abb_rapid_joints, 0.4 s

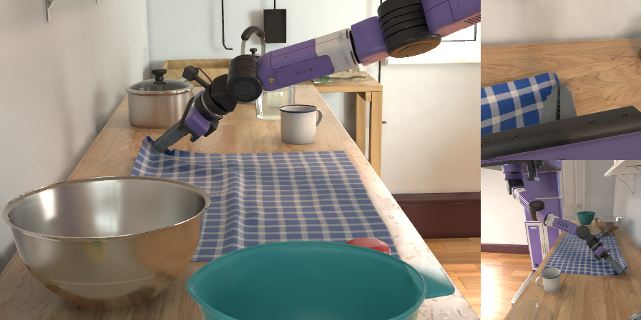R joints -42 65 -81 33 -142 24 10, 760 748 32, 39 70 -59, 91 -20 37, 3. Torso joints 544. Camera -946 602 424, 97 -2 -25, -2 -100 -2
MoveAbsJ [-42.0,64.8,-80.8,32.5,-141.5,23.8,9.6], vmax, fine, tool0;
g_MoveTo 2.7;
Set_torso [544.3];

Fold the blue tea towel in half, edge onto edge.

MoveAbsJ [-41.8,64.5,-80.7,32.8,-143.3,23.3,11.0], vmax, fine, tool0;
g_MoveTo 33.7;
